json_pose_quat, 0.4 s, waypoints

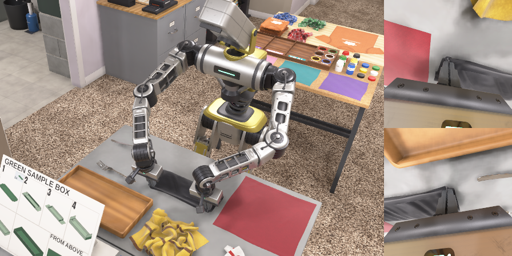R 511 -93 841, -29 1 -96, 6 -100 -2, 2. L 497 152 841, -30 0 -95, 6 -100 -2, 2. Base. Camera 1433 566 1952, -71 -38 -59, -50 86 5
{"right": {"position": [0.511, -0.093, 0.841], "rotation": [0.007, -0.989, -0.030, 0.148], "gripper": 0.002}, "left": {"position": [0.497, 0.152, 0.841], "rotation": [0.007, -0.988, -0.029, 0.151], "gripper": 0.002}, "base": [0.000, 0.000, 0.000]}

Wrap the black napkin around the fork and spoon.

{"right": {"position": [0.513, -0.096, 0.842], "rotation": [0.008, -0.988, -0.030, 0.152], "gripper": 0.013}, "left": {"position": [0.498, 0.154, 0.841], "rotation": [0.006, -0.989, -0.029, 0.146], "gripper": 0.015}, "base": [-0.001, 0.000, 0.000]}
